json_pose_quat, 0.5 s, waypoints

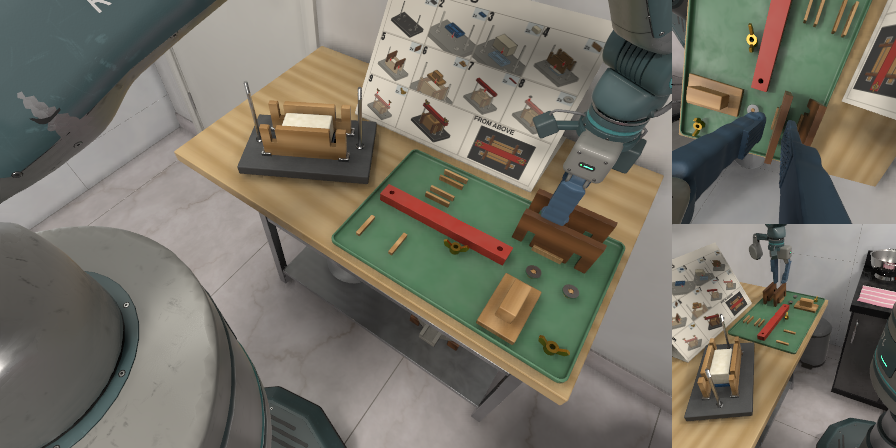R 544 -411 921, 0 1 -100, 98 -21 0, 24. Camera 47 -293 1412, 53 29 -80, 43 -90 -5
{"arm": {"position": [0.544, -0.411, 0.921], "rotation": [0.005, -0.777, -0.629, -0.003], "gripper": 0.024}}

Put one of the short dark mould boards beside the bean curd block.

{"arm": {"position": [0.545, -0.434, 0.874], "rotation": [0.003, -0.780, -0.625, 0.000]}}
